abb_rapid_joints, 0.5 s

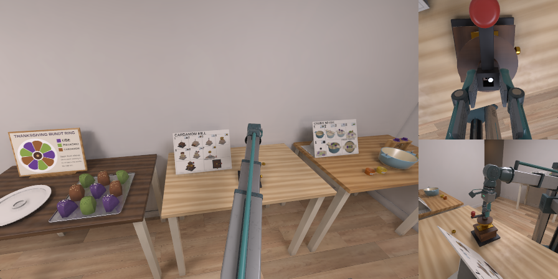R joints 60 99 138 166 -4 -93 -11, 422 -684 1024, 0 -13 -99, -76 -64 9, 28. Torso joints 636. Base. Camera 19 106 1651, 62 -61 -49, -70 -71 0
MoveAbsJ [60.3,99.3,138.0,165.7,-3.9,-93.1,-11.0], vmax, fine, tool0;
g_MoveTo 27.6;
Set_torso [635.7];
Set_base [0.0,0.0,0.0];

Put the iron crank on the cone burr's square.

MoveAbsJ [60.7,99.0,143.6,171.1,-2.7,-94.7,-11.4], vmax, fine, tool0;
g_MoveTo 0.0;
Set_base [0.1,0.2,0.0];
